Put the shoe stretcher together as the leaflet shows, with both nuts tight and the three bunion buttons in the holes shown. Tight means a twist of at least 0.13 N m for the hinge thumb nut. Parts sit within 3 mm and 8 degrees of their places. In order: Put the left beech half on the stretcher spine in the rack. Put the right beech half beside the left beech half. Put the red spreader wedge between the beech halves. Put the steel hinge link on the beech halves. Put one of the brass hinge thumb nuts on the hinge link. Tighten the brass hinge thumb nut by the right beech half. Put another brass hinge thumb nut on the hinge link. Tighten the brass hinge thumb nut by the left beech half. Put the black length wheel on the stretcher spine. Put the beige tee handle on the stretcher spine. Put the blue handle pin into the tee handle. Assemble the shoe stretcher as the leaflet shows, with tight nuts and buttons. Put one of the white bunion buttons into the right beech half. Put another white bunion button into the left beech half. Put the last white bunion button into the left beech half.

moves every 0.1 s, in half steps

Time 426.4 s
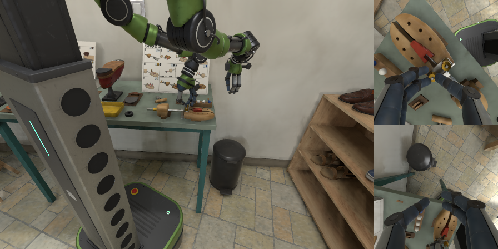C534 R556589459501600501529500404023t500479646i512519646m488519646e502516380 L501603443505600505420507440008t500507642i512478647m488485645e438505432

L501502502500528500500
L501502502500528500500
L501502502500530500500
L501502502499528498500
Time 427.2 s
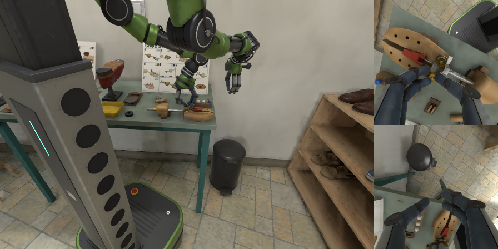C534 R556589459501600501529500404023t500479646i512519646m488519646e502516380 L500603444507600503405507471008t500507642i512478647m488485645e439505431

L501502502500530500500
L503502501499528498500
L503502501499528498500
L503502501499528498500
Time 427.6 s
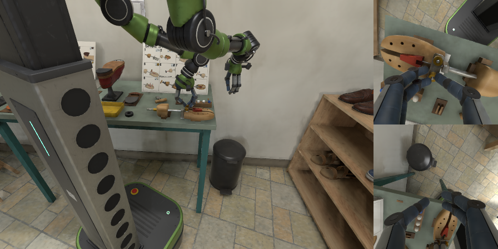C534 R556589459501600501529500404023t500479646i512519646m488519646e502516380 L500603444507600501401507488008t500507642i512478647m488485645e439505430

L501504502500530500500
L501504502502530499500
L503504501502528499500
L502504499499528498500
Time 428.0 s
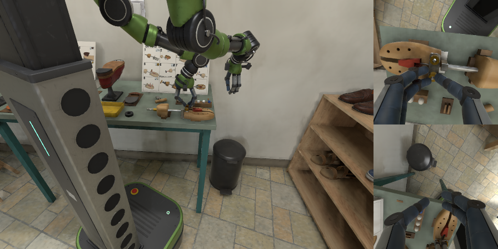C534 R556589459501600501529500404023t500479646i512519646m488519646e502516380 L500603444507600500400507505007t500506642i512478647m488485645e439505429

L502504499499528498500
L502504499499530498500
L502504499500528500500
L502504499500520500500
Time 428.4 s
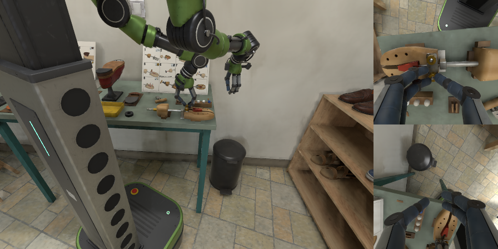C534 R556589459501600501529500404023t500479646i512519646m488519646e502516380 L500603444507600498403507522007t500506641i512478647m488485645e438506428

hold
hold
hold
Lt500492497m500512495
Lt500497499m500504499
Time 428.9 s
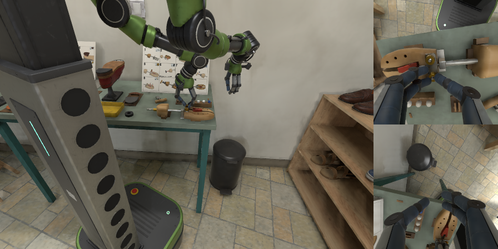C534 R556589459501600501529500404023t500479646i512519646m488519646e502516380 L500603445507600498404507526007t500506641i512478647m488485645e437506428

Lt500501500i500499500m500499500
Lt500502500i500497500m500498500
Lt500503500i500496500m500496500
L502502499i500497500m500496500
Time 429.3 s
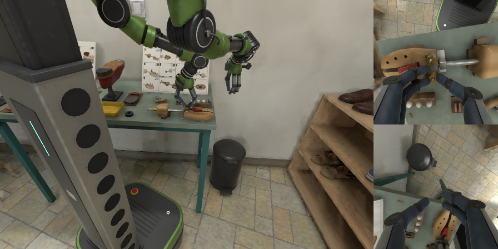C534 R556589459501600501529500404023t500479646i512519646m488519646e502516380 L500603444507600498404507526014t500510642i512475647m488482645e438506428

Lt500502500i500501500
Li500503500m500501500
Lm500501500
hold
L500500500500496500500t500499500i500501500
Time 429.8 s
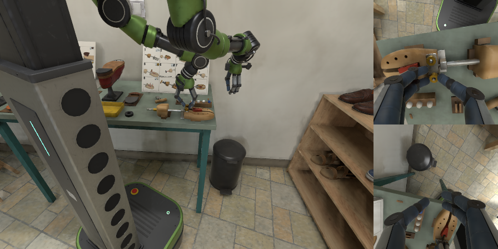C534 R556589459501600501529500404023t500479646i512519646m488519646e502516380 L500603444507600498404507526015t500512642i512478647m488482645e438506428

L499500498500478500500
L499500498500458500500t500498500
L501500497499444498500
L500498496500438500500
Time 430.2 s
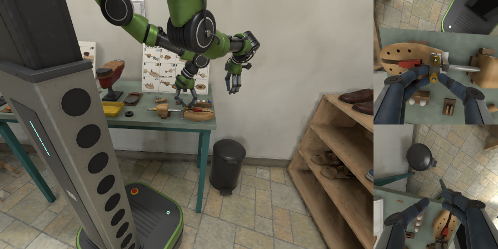C534 R556589459501600501529500404023t500479646i512519646m488519646e502516380 L500604444507600500400507501015t500512643i512478647m488482645e440505429

L500498496500436500500t500497499
L500498496500438500500
L501500497500438500500t500496499
L502498499500438500500
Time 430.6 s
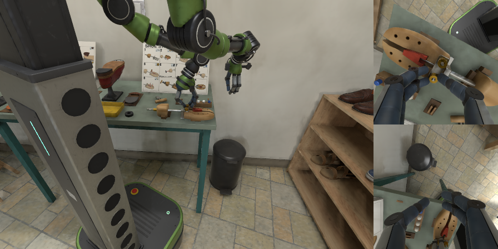C534 R556589459501600501529500404023t500479646i512519646m488519646e502516380 L501604444506600503407507463014t500511642i512478647m488482645e440504431

L502498499499438498500t500499499
L501498497499440498500t500501500
L499498498499458498500t500502500
hold
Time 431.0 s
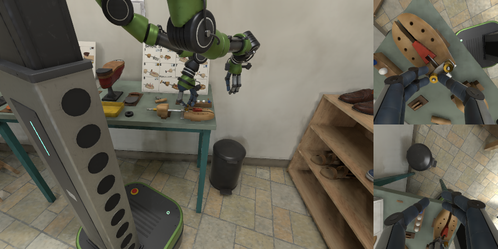C534 R556589459501600501529500404023t500479646i512519646m488519646e502516380 L502603443506600505424508436016t500512642i512478647m488481645e439505433

L497500499
hold
hold
hold
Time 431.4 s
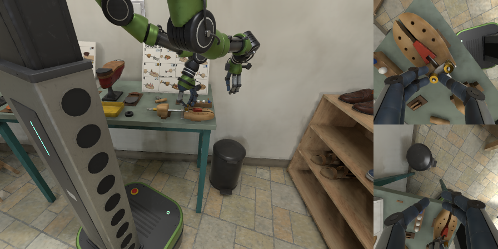C534 R556589459501600501529500404023t500479646i512519646m488519646e502516380 L502604443506600505424508435016t500513642i512478647m488481645e438505433

Lt500505502m500499501
Lt500507502m500498501
Lt500502503m500507501
Lt500493502m500515494
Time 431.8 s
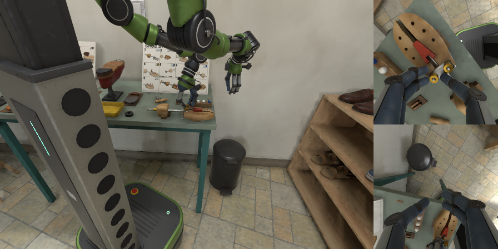C534 R556589459501600501529500404023t500479646i512519646m488519646e502516380 L502603443506600505424507435020t500517644i512478647m488482646e438505433

Lt500486497m500515495
Lt500483494m500515494
Lt500481491m500514493
Lt500481489m500514493
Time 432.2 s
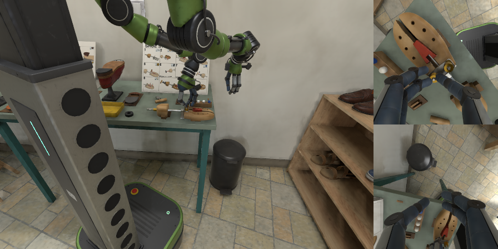C534 R556589459501600501529500404023t500479646i512519646m488519646e502516380 L502603443506600505424508435008t500508643i512478647m488487644e438505433

Lt500480488
Lt500481488
Lt500482488
Lt500482488
Lt500482489
L503500501500500500500
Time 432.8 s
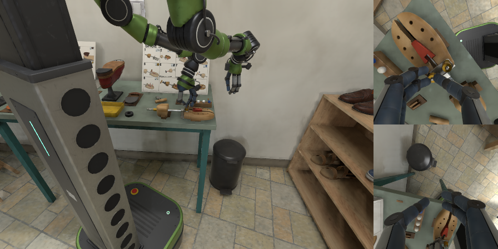C534 R556589459501600501529500404023t500479646i512519646m488519646e502516380 L501603443505600505424507435006t500504641i512478647m488484644e438505433

hold
hold
L501500502500508500500
L501500502500516500500
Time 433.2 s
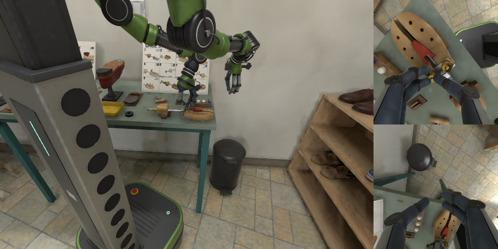C534 R556589459501600501529500404023t500479646i512519646m488519646e502516380 L501603443505600505423507437006t500504641i512478647m488484644e438505433

L501500502500522500500
L501500502499524498500
L501500502499524498500
L501500502499522498500
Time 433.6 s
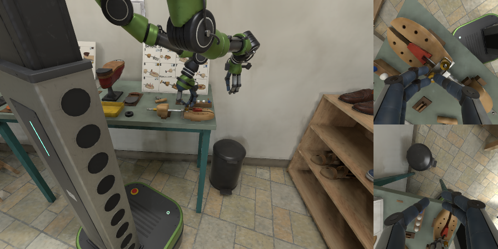C534 R556589459501600501529500404023t500479646i512519646m488519646e502516380 L501603443506600504415507448006t500504641i512478647m488484644e439505432

L501500502500522500500
L503500501500522500500
L503500501500524500500
L503500501500524500500
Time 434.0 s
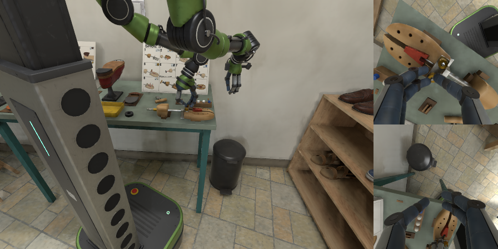C534 R556589459501600501529500404023t500479646i512519646m488519646e502516380 L500603443506600503409507460006t500504641i512478647m488484644e440505432

L503500501500524500500
L501500502499524498500
L501500502499524498500
L501500502499524498500
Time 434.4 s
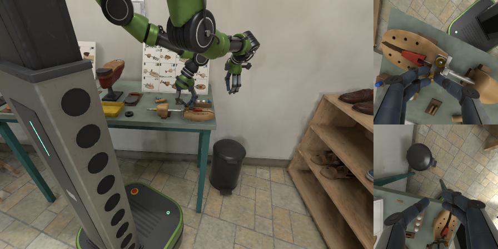C534 R556589459501600501529500404023t500479646i512519646m488519646e502516380 L500603444507600502404507473006t500504641i512478647m488484644e440505431

L503500501500522500500
L501500502500522500500
L501500502500522500500
L501500502502524499500
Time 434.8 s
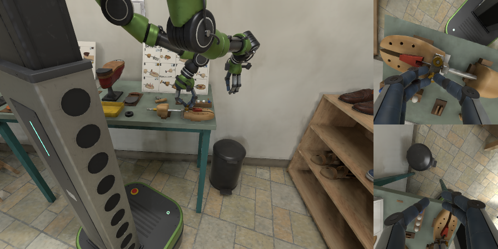C534 R556589459501600501529500404023t500479646i512519646m488519646e502516380 L500603444507600501401507487006t500504641i512478647m488484644e440505430

L501500502502524499500
L503498501500524500500
L503498501500524500500
L503498501499524498500
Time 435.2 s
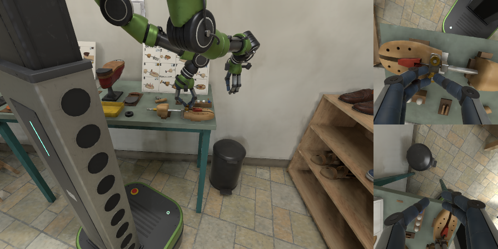C534 R556589459501600501529500404023t500479646i512519646m488519646e502516380 L500603444507600500400507501006t500504641i512478647m488484644e439505430

L503498501499524498500
L503498501499524498500
L503498501500522500500
L503500501502522499500
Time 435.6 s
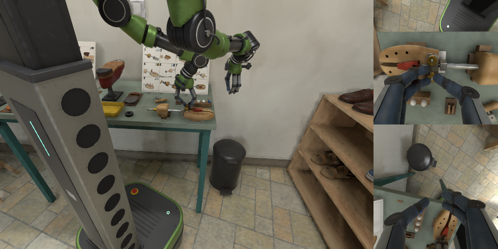C534 R556589459501600501529500404023t500479646i512519646m488519646e502516380 L499603444507600499401507514006t500504641i512478647m488484644e438506429

L503500501502524499500
L503500501502522499500
L503500501500516500500
hold
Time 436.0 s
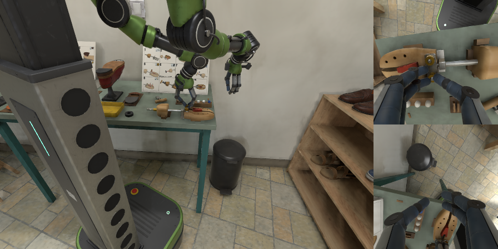C534 R556589459501600501529500404023t500479646i512519646m488519646e502516380 L499603444507600498404507525006t500504641i512478647m488484644e437506428

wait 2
Lt500493498m500513495
Lt500498499m500505498
L502500499t500501500i500499500m500499500
L502500499499498498500t500502500i500497500m500497500
L502502499499478498500t500503500i500496500m500495501
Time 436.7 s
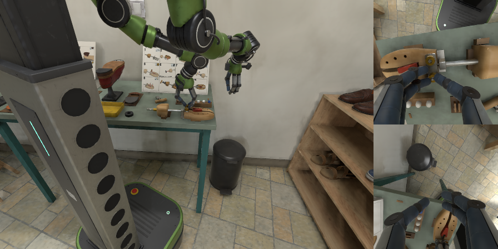C534 R556589459501600501529500404023t500479646i512519646m488519646e502516380 L500603444507600498404507526008t500506641i512477647m488484644e437506428

L501502497500458500500i500498500
L503500497500442500500t500502500i500501500m500499500
L503500497500438500500i500503500m500502500
L503498497500436500500i500503500
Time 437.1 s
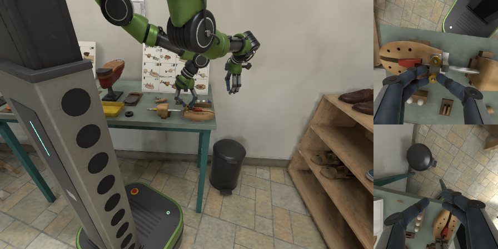C534 R556589459501600501529500404023t500479646i512519646m488519646e502516380 L500604444507600500400507496014t500509642i512476647m488481645e440505430

L503498497500436500500
L503498497500436500500m500502500
L501498497499436498500t500498499m500502499
L503498497499436498500m500502499
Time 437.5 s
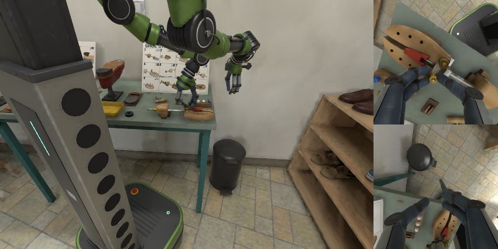C534 R556589459501600501529500404023t500479646i512519646m488519646e502516380 L501604443506600504410507457013t500510642i512478647m488482645e440504432

L501498497500440500500t500497499m500502499
L501500497500458500500m500503499
hold
L497500499t500497498m500504499
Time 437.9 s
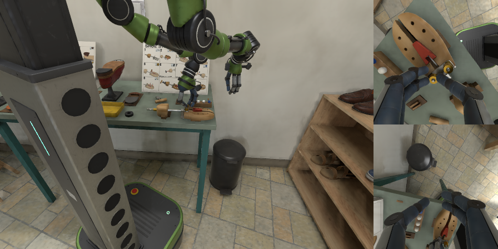C534 R556589459501600501529500404023t500479646i512519646m488519646e502516380 L502604443505600505425507434013t500510641i512478647m488481645e439505433

Lt500497498
Lt500497498
Lt500497499m500505499
hold
L496498502t500497499
L496500502m500506498
Lt500496499
hold
Lm500506498
hold
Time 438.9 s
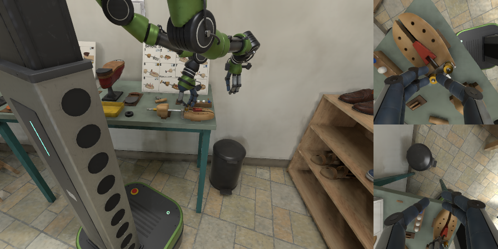C534 R556589459501600501529500404023t500479646i512519646m488519646e502516380 L502604443505600505425507434012t500509641i512478647m488482645e439505433

Lm500507498
Lt500487497m500513496
Lm500514495
hold
Lm500515495
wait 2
Lm500516494
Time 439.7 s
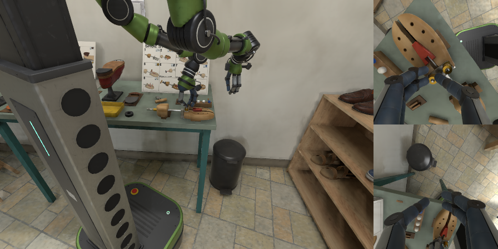C534 R556589459501600501529500404023t500479646i512519646m488519646e502516380 L502604443505600505425507434009t500506643i512478647m488481645e439505433

hold
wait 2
L497500503500506500500
L497502503500512500500
L496502502500516500500
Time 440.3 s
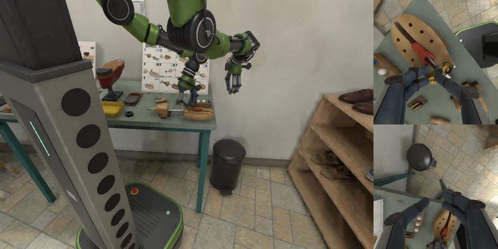C534 R556589459501600501529500404023t500479646i512519646m488519646e502516380 L502604443505600505423507437007t500505642i512478647m488484645e439505433

L496500502500516500500
L496500502500516500500
L495500503502516499500
L495500503502518499500
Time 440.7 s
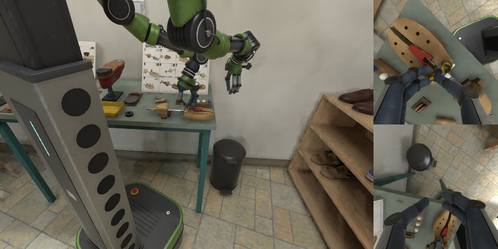C534 R556589459501600501529500404023t500479646i512519646m488519646e502516380 L501604443506600504417507445007t500505642i512478647m488484645e440504432

L495500503502518499500
L495500504500518500500
L497500503500516500500
L497500503500516500500
